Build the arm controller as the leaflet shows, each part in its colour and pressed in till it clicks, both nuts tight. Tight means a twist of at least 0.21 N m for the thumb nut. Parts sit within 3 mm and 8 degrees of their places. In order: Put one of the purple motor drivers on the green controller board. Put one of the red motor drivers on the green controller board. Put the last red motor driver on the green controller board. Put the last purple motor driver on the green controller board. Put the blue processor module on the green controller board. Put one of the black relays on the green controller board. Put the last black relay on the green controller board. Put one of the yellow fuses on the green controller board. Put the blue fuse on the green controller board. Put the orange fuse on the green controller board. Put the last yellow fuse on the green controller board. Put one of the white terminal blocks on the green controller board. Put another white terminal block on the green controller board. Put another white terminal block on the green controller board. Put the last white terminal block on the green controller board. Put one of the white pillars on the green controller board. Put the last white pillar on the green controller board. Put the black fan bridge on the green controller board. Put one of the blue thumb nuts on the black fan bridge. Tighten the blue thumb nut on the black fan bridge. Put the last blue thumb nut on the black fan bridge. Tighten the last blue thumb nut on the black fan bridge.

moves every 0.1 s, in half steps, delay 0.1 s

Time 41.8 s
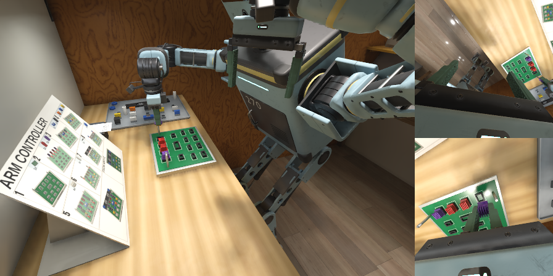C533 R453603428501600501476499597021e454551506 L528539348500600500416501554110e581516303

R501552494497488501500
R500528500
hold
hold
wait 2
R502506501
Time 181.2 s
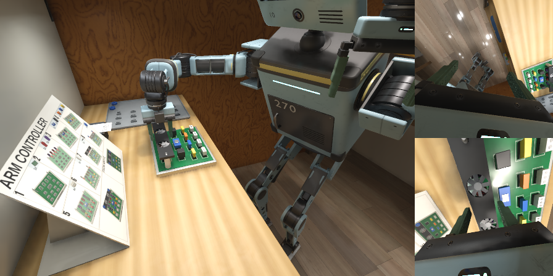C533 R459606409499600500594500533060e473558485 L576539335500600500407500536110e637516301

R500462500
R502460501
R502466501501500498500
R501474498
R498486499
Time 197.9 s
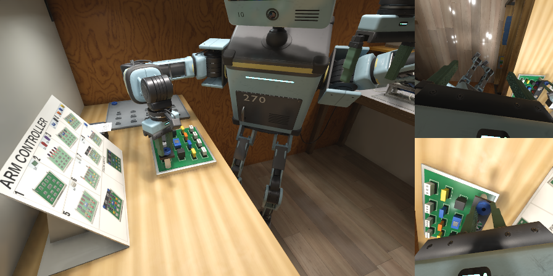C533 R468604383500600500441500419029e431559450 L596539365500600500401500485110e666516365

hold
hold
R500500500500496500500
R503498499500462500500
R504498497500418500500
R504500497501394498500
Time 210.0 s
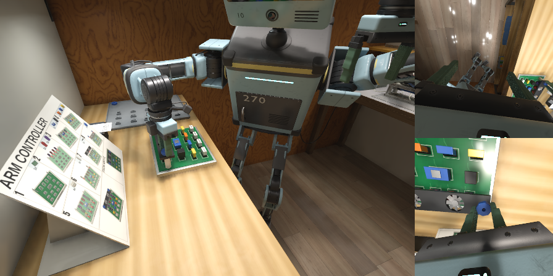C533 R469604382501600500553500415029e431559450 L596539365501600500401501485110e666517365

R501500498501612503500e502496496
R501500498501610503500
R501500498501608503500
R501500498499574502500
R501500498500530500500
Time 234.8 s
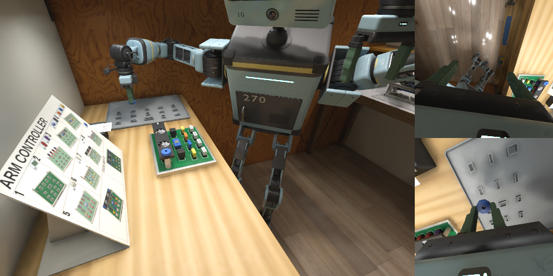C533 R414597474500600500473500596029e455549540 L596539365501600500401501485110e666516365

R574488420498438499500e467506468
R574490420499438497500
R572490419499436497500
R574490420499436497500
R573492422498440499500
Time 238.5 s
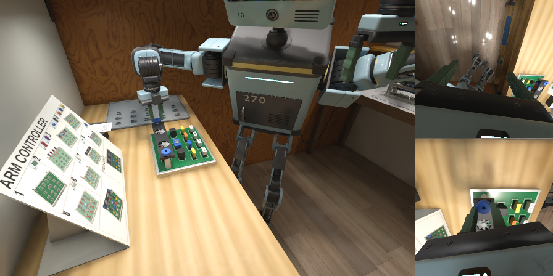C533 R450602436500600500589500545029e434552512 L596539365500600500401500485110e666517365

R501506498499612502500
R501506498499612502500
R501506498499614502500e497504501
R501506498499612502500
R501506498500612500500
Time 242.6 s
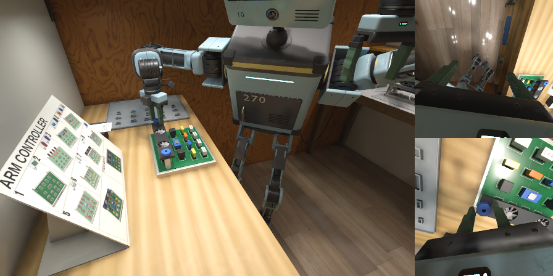C533 R450604436500600500586500449040e434551512 L596539365500600500401500485110e666516365

R500500500500388500500
R500500500500388500500
R500500500501388498500e497506501
R500500500501388498500
R500500500500388500500
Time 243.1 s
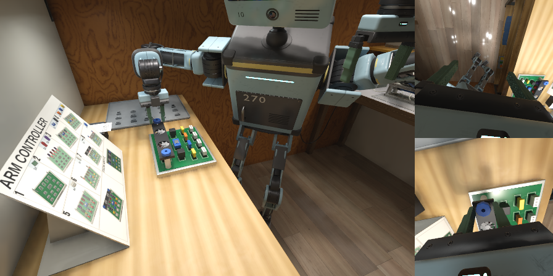C533 R450604437500600500587500549040e434551512 L596539365500600500401500485110e666516365

R500500500500388500500
R500500500501388498500
R500500500501388498500
R500500500500388500500
R500500500500388500500e498506499
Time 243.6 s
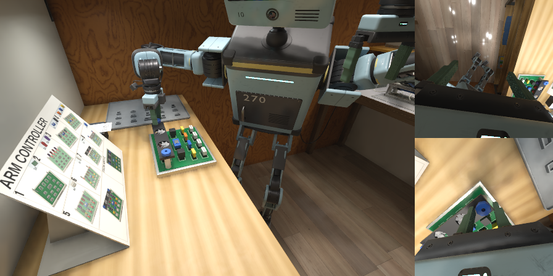C533 R450604436500600500499500600040e434551512 L596539365500600500401500485110e666516365

R500500500501388498500
R500500500501388498500
R502500501501390498500
R500500500500388500480
R500500500500418500500
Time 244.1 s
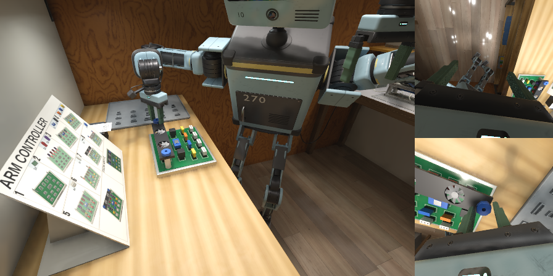C533 R450604436500600500412500548040e434551512 L596539365500600500401500485110e666516365

R500500500500462500500
hold
hold
R501500498500530500500
R501500498500576500500
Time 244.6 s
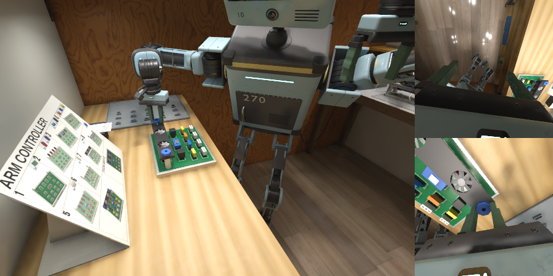C533 R450604437500600500401500512029e434551512 L596539365500600500401500485110e666516365

R501500498499604502500
R501500498499614502500e497506501
R501500498499614502500
R500500500499612502500
R500500500499612502500
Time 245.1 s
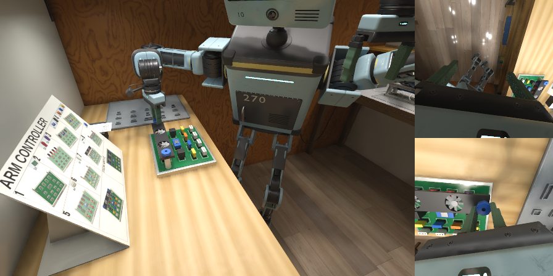C533 R450604436500600500448500586029e434551512 L596539365500600500401500485110e666516365

R500500500499612502500
R500500500501612503500
R499500502501614503500
R499500502499612502500e500504500
R499500502499612502500
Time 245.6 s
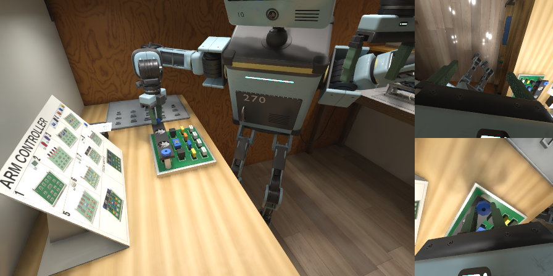C533 R450604436500600500550500587029e434551512 L596539365500600500401501485110e666516365

R501500503501612503500
R501500503501612503500
R501500503501612503500
R501500503501612503500
R503500504501612503500
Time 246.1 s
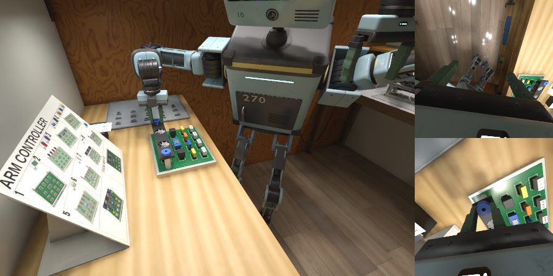C533 R450604436500600500600500499029e434551512 L596539365500600500401501485110e666516365

R503500504502612501500e498504499
R503500504502612501500
R503500504502612501500
R504500502502612501500
R504500502502612501500
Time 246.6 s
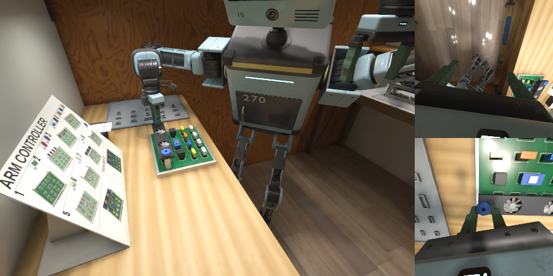C533 R449604436500600499548499412029e434551513 L596539365501600500401501485110e666516365

R504500502502612501500
R504500502500612500500e498506499
R504500500500612500500
R504500500500612500500
R504500500500582500500
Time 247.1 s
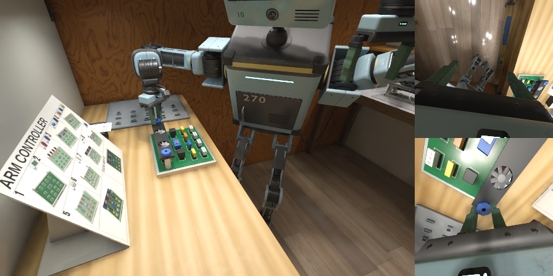C533 R449604436500600500446500416029e434551513 L596539365500600500401501485110e666516365

R503500499500538500500
hold
hold
R503500499500498500511
hold
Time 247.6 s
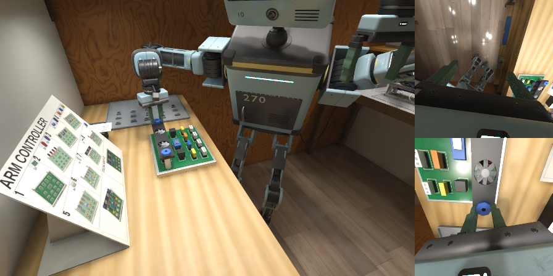C533 R450604437500600500419500441029e434551513 L596539365500600500401501485110e666516365

hold
hold
R500500500500488500500
R500500500500448500500
R500500500500408500500
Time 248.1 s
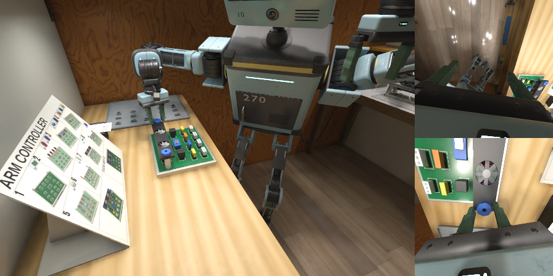C533 R450604437500600500422500438040e434551512 L596539365500600500401500485110e666516365

R500500500500392500500
R500500500501388498500
R500500500501388498500e498506499
R500500500500388500500
R500498500500390500500
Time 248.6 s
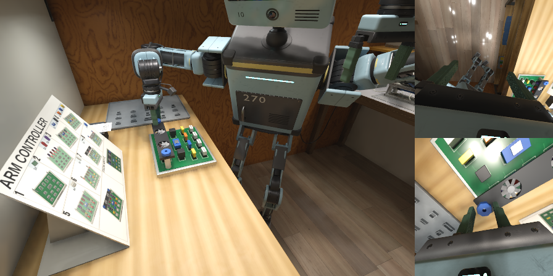C533 R450604437500600500507500400040e434551512 L596539365500600500401500485110e666516365

R500500500500388500500
R500500500501388498500
R500500500501390498500
R500500500500388500500
R500500500500388500500e498504499
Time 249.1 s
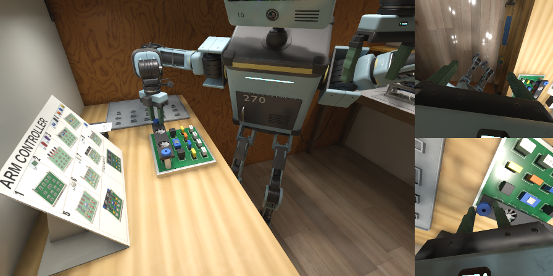C533 R450604436500600500590500457040e434551512 L596539365500600500401500485110e666516365

R500500500501388498500
R500500500501388498500
R500502500501390498500
R500500500498388499500
R500500500498388499500e500506504
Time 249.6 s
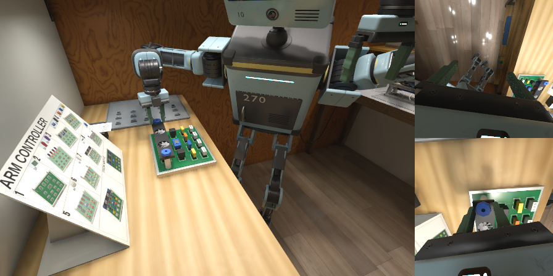C533 R450604436500600500582500558040e434551512 L596539365500600500401500485110e666516365

R500500500501388498500
R500498500501388498500
R500500500500388500500
R500500500500388500500
R500500500500390500500
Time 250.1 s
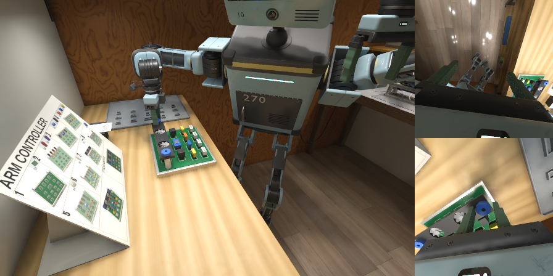C533 R450604436500600500489500599040e434551512 L596539365500600500401500485110e666516365

R500500500501388498500
R500500500501388498500
R500500500500388500500
R500500500500400500480e498504499
R500500500500442500500
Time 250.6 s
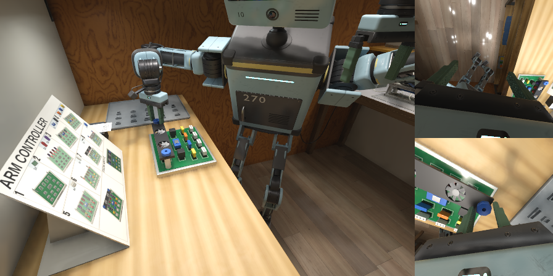C533 R450604436500600500408500539040e434551512 L596539365500600500401500485110e666516365

R500500500500480500500
hold
R502500501500510500500
R502500501500552500500
R503500499500592500500
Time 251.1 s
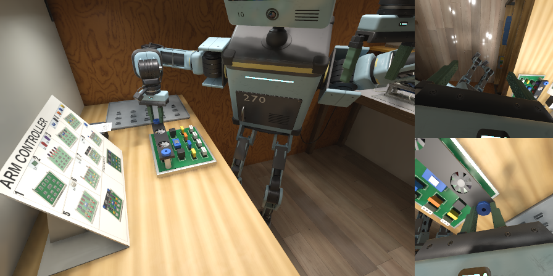C533 R450604436500600500401500516029e434551513 L596539365500600500401500485110e666516365

R500500500500610500500
R500500500500612500500
R500500500499614502500e499504502
R500500500499612502500
R500500500500612500500
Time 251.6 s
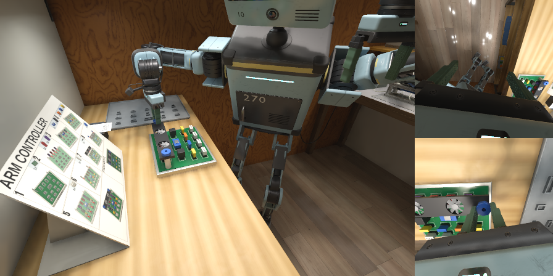C533 R450604436500600500458500591029e434551512 L596539365500600500401500485110e666516365

R500500500502612501500
R500500500501612503500
R500500500499612502500
R501500503499612502500e500506500
R501500503501610503500
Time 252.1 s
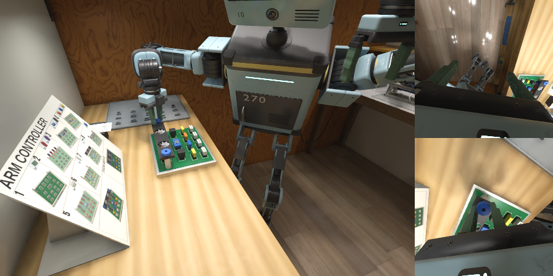C533 R450604436500600500559500581029e434551512 L596539365500600500401500485110e666516365

R501500503501612503500
R501500503501612503500
R501500503501612503500
R501500503501610503500
R501500503501612503500
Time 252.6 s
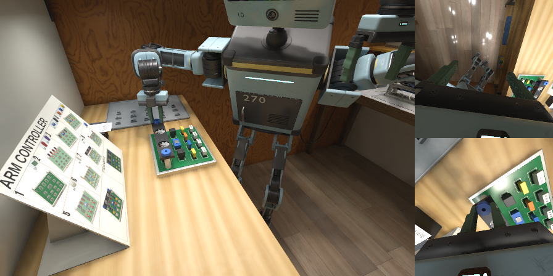C533 R450604436500600499599500488029e434551512 L596539365500600500401500485110e666516365

R501500503502612501500
R504500502502612501500e496506498
R504500502502612501500
R504500502502610501500
R504500502502612501500
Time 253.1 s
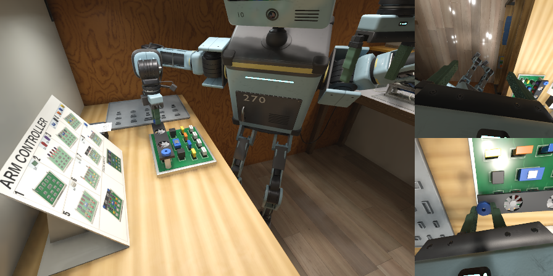C533 R450604436500600499539499408029e434551513 L596539365501600500401501485110e666516365

R504500502502612501500
R502500501502612501500
R502500501502612501500
R503500499502600501500e496506498
R503500499500560500500
